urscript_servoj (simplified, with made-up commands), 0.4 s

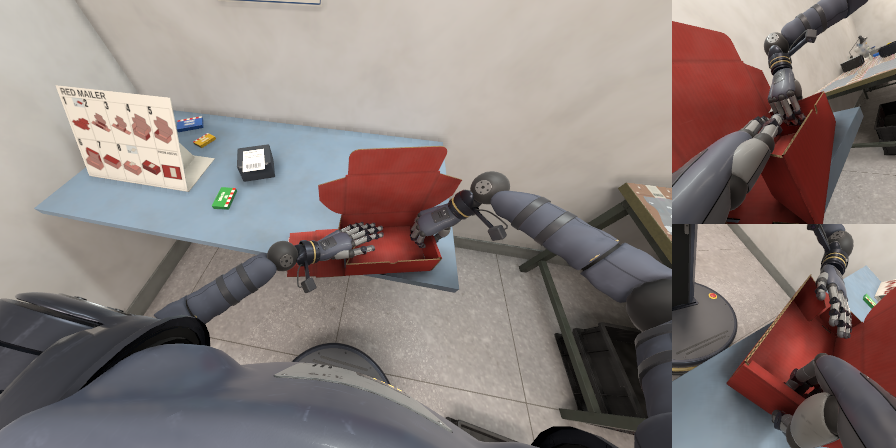R joints 62 40 -76 84 -83 73 108, 507 -162 835, 4 -13 -99, -31 94 -14, 4, tips 15 40 122, 20 58 124, 5 59 124, -12 59 120, -27 59 109. L joints 0 33 -34 113 62 -27 -23, 419 27 816, 18 -55 -82, -63 57 -52, 29, tips 53 -104 74, 27 -143 96, 4 -153 102, -17 -145 97, -40 -123 85. Torso joints 705. Base. Camera 120 17 1406, 56 14 -82, 24 -97 0
right: servoj([1.0831, 0.7004, -1.3267, 1.4640, -1.4441, 1.2691, 1.8854])
right: rq_move(244)
right: set_thumb([0.015, 0.040, 0.122])
right: set_index([0.020, 0.058, 0.124])
right: set_middle([0.005, 0.059, 0.124])
right: set_ring([-0.012, 0.059, 0.120])
right: set_little([-0.027, 0.059, 0.109])
left: servoj([-0.0024, 0.5746, -0.5911, 1.9662, 1.0769, -0.4793, -0.3946])
left: rq_move(178)
left: set_thumb([0.053, -0.104, 0.074])
left: set_index([0.027, -0.143, 0.096])
left: set_middle([0.004, -0.153, 0.102])
left: set_ring([-0.017, -0.145, 0.097])
left: set_little([-0.040, -0.123, 0.085])
set_torso([0.705])
set_base([0.000, 0.000, 0.0000])

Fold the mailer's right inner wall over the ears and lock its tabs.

right: servoj([1.0838, 0.6999, -1.3280, 1.4645, -1.4467, 1.2683, 1.8881])
right: rq_move(255)
right: set_thumb([0.016, 0.044, 0.120])
right: set_index([0.020, 0.056, 0.123])
right: set_middle([0.005, 0.058, 0.123])
left: servoj([-0.0146, 0.5868, -0.5773, 1.9907, 1.0709, -0.4776, -0.3846])
left: rq_move(181)
left: set_thumb([0.051, -0.106, 0.074])
left: set_middle([0.004, -0.154, 0.102])
left: set_ring([-0.017, -0.144, 0.098])
